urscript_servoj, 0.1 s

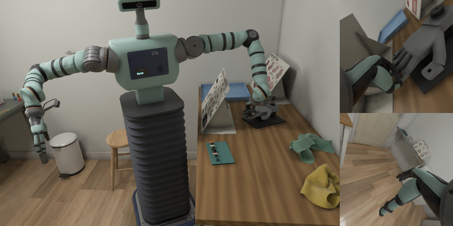R joints -46 70 36 126 84 -59 30, 285 -478 222, 0 0 -100, 100 0 0, 81, tips 13 -10 103, 18 89 104, 3 90 105. L joints 23 97 -74 103 -109 84 -14, 138 530 69, 0 0 -100, 100 0 0, 0, tips 15 -34 90, 16 -42 91, 5 -37 56. Torso joints 327. Base. Camera 1165 -184 676, -88 21 -42, 27 96 -8
servoj([-0.7992, 1.2153, 0.6299, 2.2050, 1.4741, -1.0329, 0.5191]) # right
rq_move(0) # right
set_thumb([0.013, -0.010, 0.103]) # right
set_index([0.018, 0.089, 0.104]) # right
set_middle([0.003, 0.090, 0.105]) # right
servoj([0.3991, 1.6885, -1.2940, 1.8047, -1.9109, 1.4673, -0.2420]) # left
rq_move(255) # left
set_thumb([0.015, -0.034, 0.090]) # left
set_index([0.016, -0.042, 0.091]) # left
set_middle([0.005, -0.037, 0.056]) # left
set_torso([0.327])
set_base([0.000, 0.000, 0.0000])

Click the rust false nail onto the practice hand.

servoj([-0.7994, 1.2151, 0.6302, 2.2046, 1.4747, -1.0326, 0.5181]) # right
set_middle([0.003, 0.089, 0.105]) # right
servoj([0.4045, 1.7158, -1.2878, 1.8313, -1.9047, 1.4785, -0.2446]) # left
set_thumb([0.015, -0.028, 0.091]) # left
set_index([0.015, -0.050, 0.092]) # left
set_middle([0.005, -0.037, 0.059]) # left
set_base([0.000, 0.000, 0.0003])
